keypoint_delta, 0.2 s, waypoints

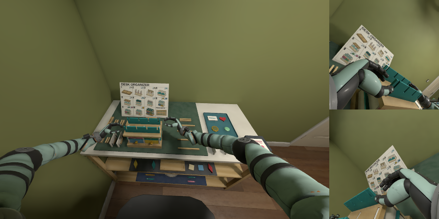R 8 555 474, -100 0 8, 8 -2 100, 21, tips 12 23 104, 18 56 105, 4 56 105. L -278 550 416, 100 -1 -1, -1 3 -100, 21, tips 12 -22 104, 18 -56 105, 3 -56 105. Base. Camera 1544, 0 68 73, 100 0 0

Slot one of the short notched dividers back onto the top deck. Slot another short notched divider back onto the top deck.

R505499499500500494500500503t500500500i500500500m500501500 L498497499500500496500500505t500500500i500500500m500500500 B500500500
